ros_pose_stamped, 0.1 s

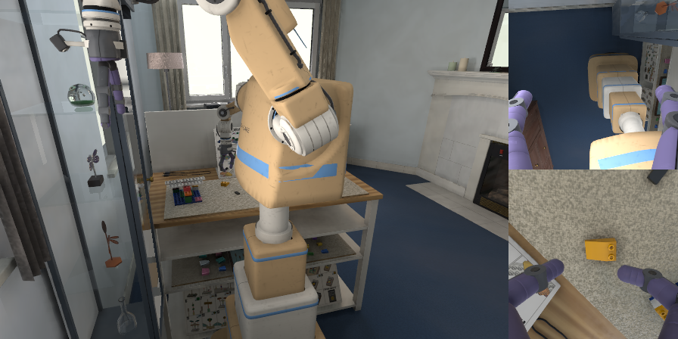R 64 -633 94, -1 0 -100, 63 78 0, 52, tips 0 -38 138, 0 31 131. L 397 183 545, 4 0 -100, 0 -100 0, 126, tips 0 75 146, 0 -74 147. Base. Camera 262 804 641, -22 -91 -35, -97 24 -1
right_pose: {position: {x: 0.0644, y: -0.6333, z: 0.0937}, orientation: {x: -0.334, y: -0.943, z: 0.000, w: 0.004}}
right_gripper: {position: 0.0519}
right_thumb: {thumb_x: 0.0000, thumb_y: -0.0375, thumb_z: 0.1379}
right_index: {index_x: 0.0000, index_y: 0.0310, index_z: 0.1314}
left_pose: {position: {x: 0.3970, y: 0.1827, z: 0.5451}, orientation: {x: -1.000, y: 0.000, z: -0.022, w: 0.000}}
left_gripper: {position: 0.1261}
left_thumb: {thumb_x: 0.0000, thumb_y: 0.0745, thumb_z: 0.1460}
left_index: {index_x: 0.0000, index_y: -0.0741, index_z: 0.1465}
base: {forward: 0.0000, left: 0.0000, turn_left: 0.000}

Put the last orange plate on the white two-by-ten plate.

right_pose: {position: {x: 0.0170, y: -0.6526, z: 0.0829}, orientation: {x: -0.411, y: -0.912, z: 0.000, w: 0.000}}
right_gripper: {position: 0.0367}
right_thumb: {thumb_x: 0.0000, thumb_y: -0.0275, thumb_z: 0.1369}
right_index: {index_x: 0.0000, index_y: 0.0220, index_z: 0.1284}
left_pose: {position: {x: 0.3968, y: 0.1825, z: 0.5452}, orientation: {x: -1.000, y: 0.000, z: -0.022, w: 0.000}}
base: {forward: 0.0002, left: 0.0000, turn_left: 0.000}
